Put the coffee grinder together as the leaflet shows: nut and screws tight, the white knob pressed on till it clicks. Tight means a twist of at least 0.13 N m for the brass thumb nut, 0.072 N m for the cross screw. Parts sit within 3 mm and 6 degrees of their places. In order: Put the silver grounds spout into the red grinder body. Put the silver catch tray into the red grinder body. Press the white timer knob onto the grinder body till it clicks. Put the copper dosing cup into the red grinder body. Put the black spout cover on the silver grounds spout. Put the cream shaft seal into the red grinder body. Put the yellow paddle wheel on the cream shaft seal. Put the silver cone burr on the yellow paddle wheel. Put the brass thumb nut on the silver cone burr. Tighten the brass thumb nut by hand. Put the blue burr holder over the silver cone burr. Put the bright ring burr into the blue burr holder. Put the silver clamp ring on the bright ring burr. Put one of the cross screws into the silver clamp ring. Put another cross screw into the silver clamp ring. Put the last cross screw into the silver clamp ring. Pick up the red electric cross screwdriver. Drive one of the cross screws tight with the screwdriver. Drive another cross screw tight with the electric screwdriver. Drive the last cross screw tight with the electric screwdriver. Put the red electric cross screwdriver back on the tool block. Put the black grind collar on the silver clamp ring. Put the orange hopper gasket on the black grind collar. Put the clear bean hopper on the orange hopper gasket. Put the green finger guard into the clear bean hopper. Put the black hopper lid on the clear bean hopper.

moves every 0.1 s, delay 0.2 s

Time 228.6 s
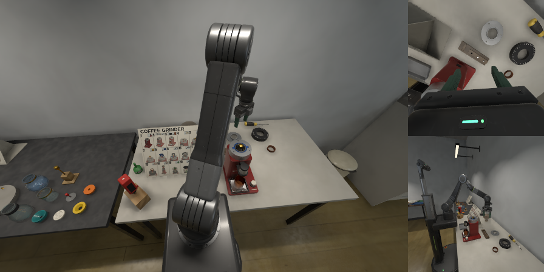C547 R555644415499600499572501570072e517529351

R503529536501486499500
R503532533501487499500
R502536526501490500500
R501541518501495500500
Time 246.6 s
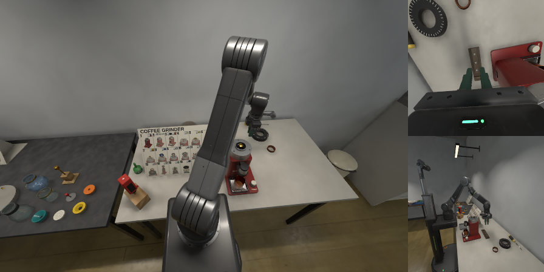C547 R571660404500600500491500400018e528535354

R500535501500511500500
R499541500500505499500
R499541500
R499537499501500500500
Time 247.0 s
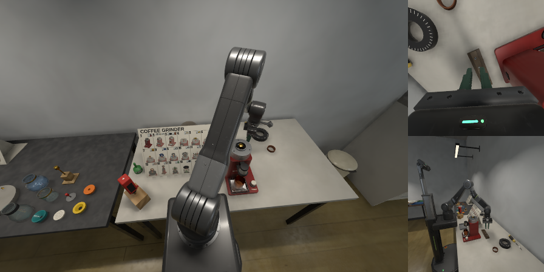C547 R571676405500600500473500404018e532545362

R500529499
R500523499
R499516499
R499511499
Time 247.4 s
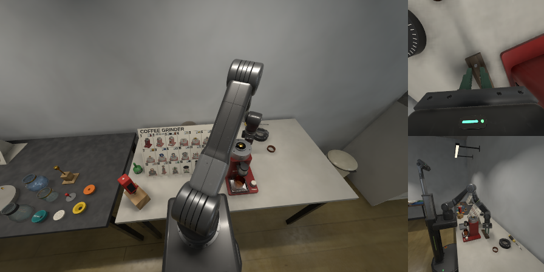C547 R571690405500600500473500404018e535554368

R499505499
hold
hold
hold
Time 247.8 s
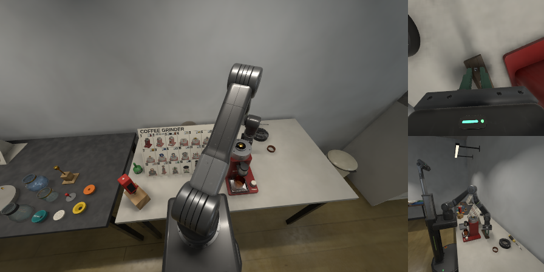C547 R571693405500600500473500404018e536556369

hold
hold
hold
R499498499
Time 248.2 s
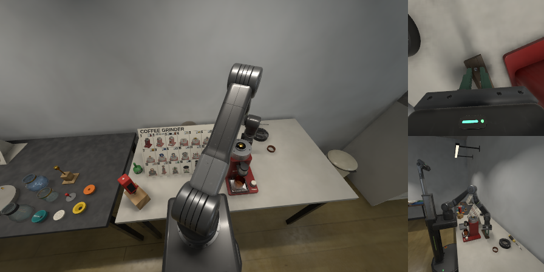C547 R571693405500600500473500404018e536556369

hold
hold
hold
R500502500500500500503
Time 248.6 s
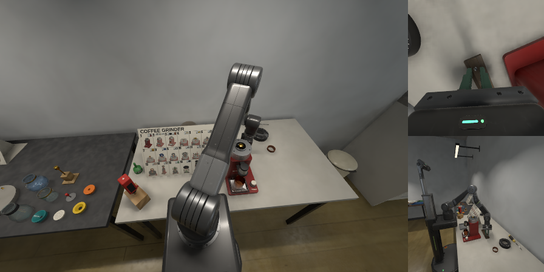C547 R571693405500600500473500404018e536556369

R500505500
R500505499
R500505499500500500495
R500504500
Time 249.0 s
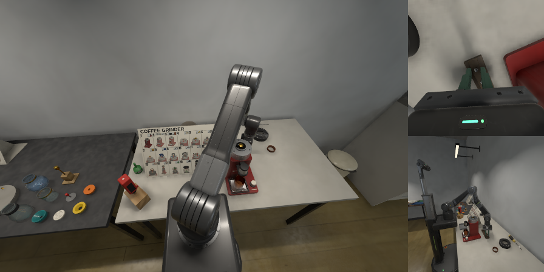C547 R571695405500600500473500404021e536558370

R499503500
R499501500500500500505
hold
hold
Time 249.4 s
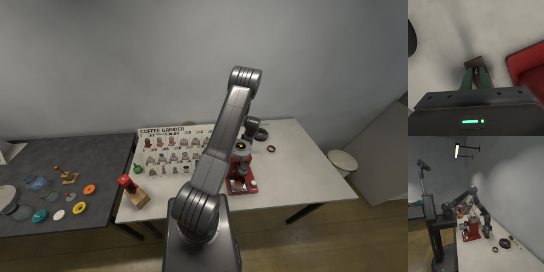C547 R571696406500600500473500404016e536559371

hold
hold
hold
R499499498501500499497
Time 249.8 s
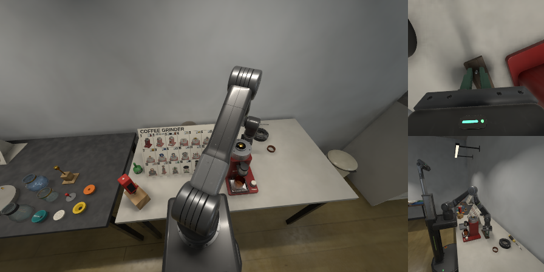C547 R571696406500600500473500404016e536559371

hold
R499499498500500500507
hold
R500499499500500500490
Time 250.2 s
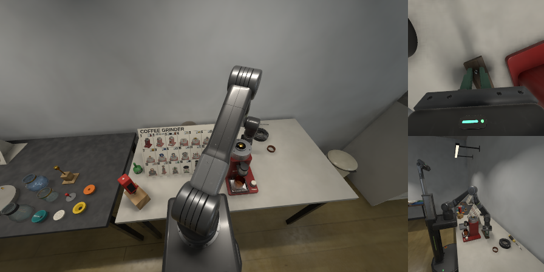C547 R571696405501600501473501404016e536559371

hold
hold
hold
hold
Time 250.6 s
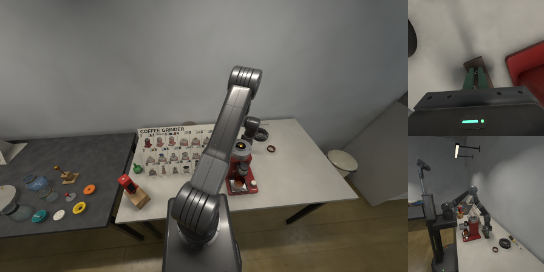C547 R572696405500600500473501404008e536559371

hold
hold
hold
R499492499
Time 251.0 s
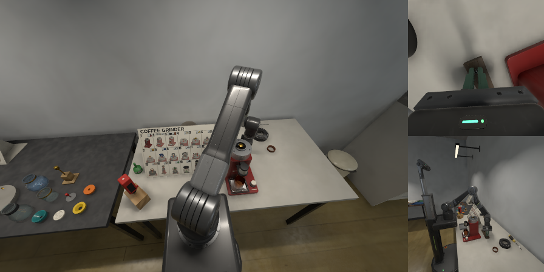C547 R572696405500600500473501404008e536559371

R499484499
R498482499
R498482499
R499478499
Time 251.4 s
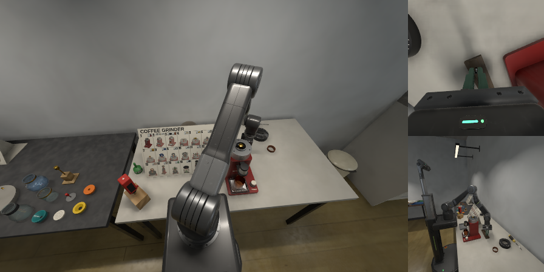C547 R571691405501600501473501404008e535555369

R499471499
R498462498
R497455497
R496452497
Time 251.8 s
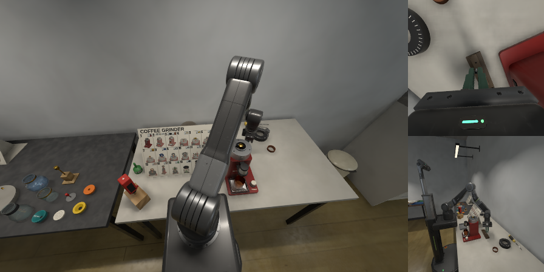C547 R571679405501600501473501404008e532546363

R495452496
R491454492499497500500
R487456487499494500500
R483458483500491500500
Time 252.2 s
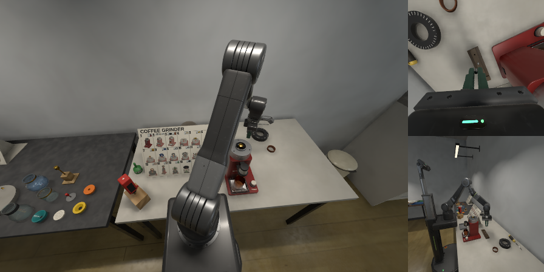C547 R569660404501600501474501403008e528537355

R481459480500490500500
R480460478500489500500
R480462477500489500500
R481468474499488501500
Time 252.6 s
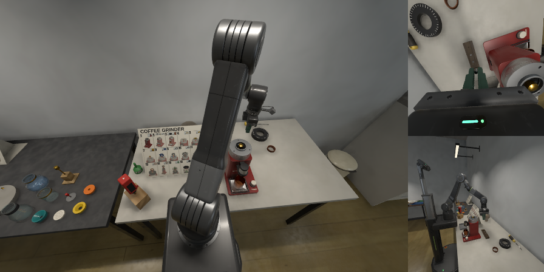C547 R562642396501600501487501401008e520524342

R481475471499486501500
R480486470500484500500
R480494469500483500500
R481497470500483500500
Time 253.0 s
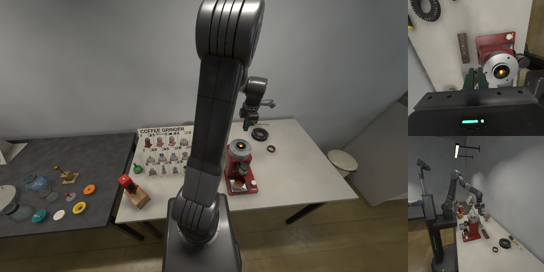C547 R553629383500600501511501401008e511513324

R481497470500483500500
R481497469499483500500
R481498470499483500500
R484501475500485500500
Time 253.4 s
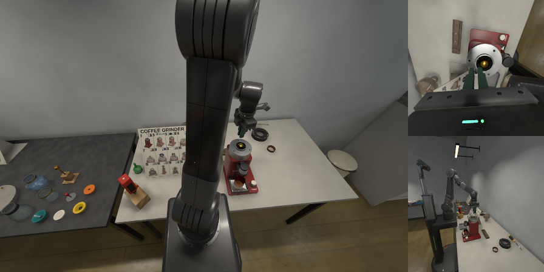C547 R544628370501600501537500407008e505509312

R487505480500488500500
R491512487500493500500
R495518493499497501500
R498518497
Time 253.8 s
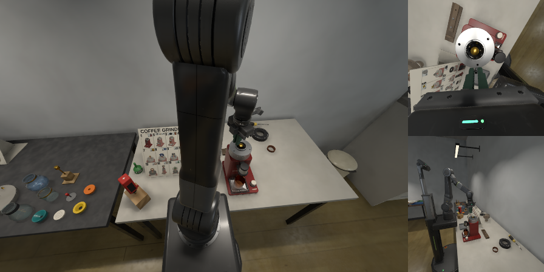C547 R539630362501600501553501415008e502507306

R500513499500500500500
R500507499
hold
hold
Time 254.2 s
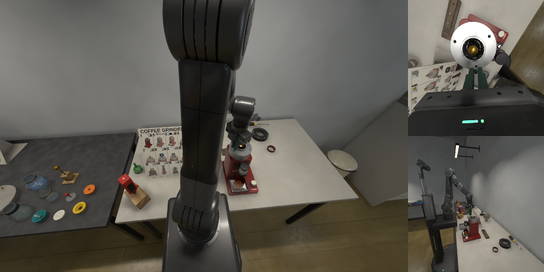C547 R538636361500600500554500416008e504508310

hold
hold
hold
R500500500
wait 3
R500501501
R501502501
R501503501
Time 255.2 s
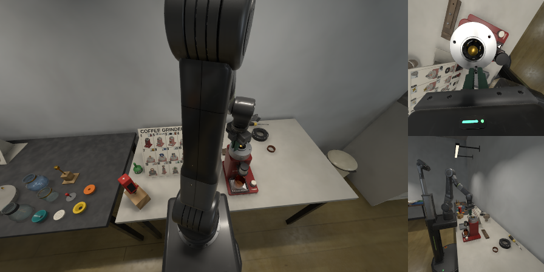C547 R538637361500600500554500416008e504508311

R500504500
R500503500
R500502500
hold
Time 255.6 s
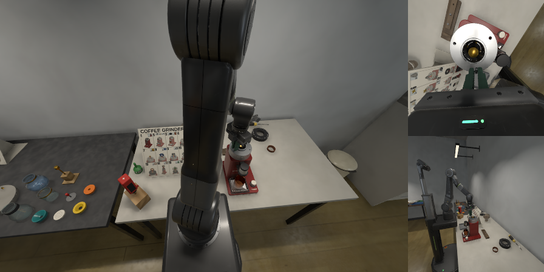C547 R539638361500600500554500416008e505509313

R499500499
hold
hold
hold
R499500499
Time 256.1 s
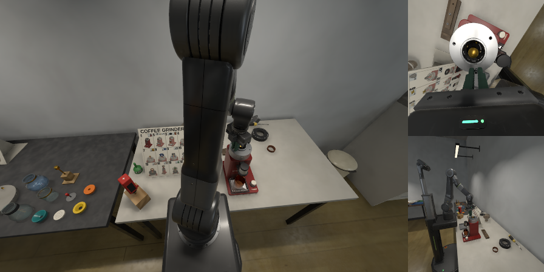C547 R539639361500600500554500416008e505509313

hold
R500500499
R500500499
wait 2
R500500500
R500501500
R500502500
R500502500
hold
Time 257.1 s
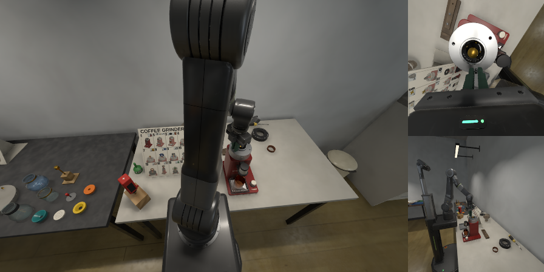C547 R539639361500600500554500416008e505509314

R499501499
R499501499
R500501500
R500501500
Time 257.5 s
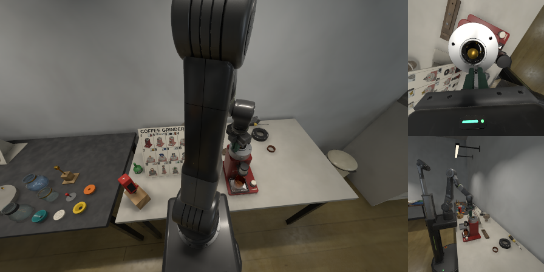C547 R539640361500600500554500416008e505509314

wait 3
R499501499
hold
R499502499
hold
hold
R499501499
R498501499
hold
hold
